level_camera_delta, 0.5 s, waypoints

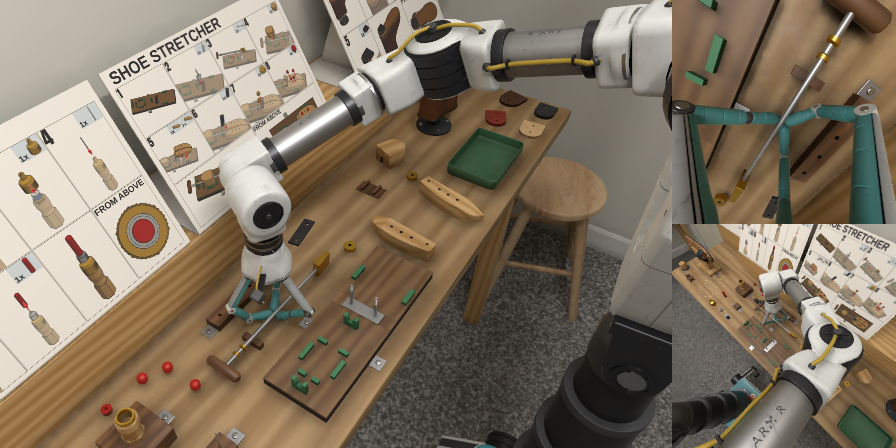R -112 846 627, 0 100 0, -83 0 56, 7, tips 0 -14 168, 7 4 168, -7 4 168. Base. Camera 835, 0 69 72, 100 0 0

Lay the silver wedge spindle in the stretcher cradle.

R501499499500500500493t500509495i490494494m509494494
